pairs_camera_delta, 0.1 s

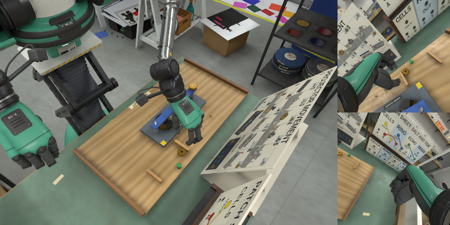R -248 89 511, -1 61 79, 71 56 -42, 0, tips 21 44 80, 17 48 124, 6 44 75, -10 40 66, -22 38 59. L 48 72 746, -2 61 79, -71 -57 42, 34, tips 15 -22 125, 23 -71 125, 6 -72 125, -10 -40 66, -21 -39 59. Base. Camera 724, 1 -61 -79

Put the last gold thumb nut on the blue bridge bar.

R: position x=+0 y=+0 z=+0 rotation rx=+0.0 ry=+0.0 rz=+0.0 thumb thumb_x=+0 thumb_y=+0 thumb_z=+0 index index_x=+0 index_y=+0 index_z=+0 middle middle_x=+0 middle_y=+0 middle_z=+0 ring ring_x=+0 ring_y=+0 ring_z=+0 little little_x=+0 little_y=+0 little_z=+1 | L: position x=-3 y=+23 z=+1 rotation rx=+0.2 ry=-7.0 rz=-10.2 grip=-1 thumb thumb_x=+0 thumb_y=+0 thumb_z=+0 index index_x=+0 index_y=-1 index_z=+0 middle middle_x=+0 middle_y=+0 middle_z=+0 ring ring_x=+0 ring_y=+0 ring_z=+0 little little_x=+1 little_y=+0 little_z=+0
